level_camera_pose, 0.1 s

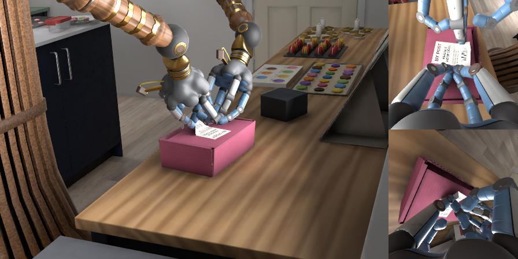R -28 494 1447, 13 87 48, 65 -44 62, 0, tips 0 -8 183, 34 0 132, 0 2 175, -34 0 133. L 42 511 1511, -38 70 -60, -86 -50 -4, 8, tips 0 14 179, 14 0 179, 0 -13 179, -13 -1 179. Base. Camera 1411, -2 34 94, 100 5 0
R493623612513587548565456562000t500500500i500500500m500500500r500500500 L510628628462570440414450496008t500500500i500500500m500500500r500500500 B500500500

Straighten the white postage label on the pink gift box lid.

R494624611508585552568457560001t500508496m501496497 L510629628462570440414449496023m495484506r492495503
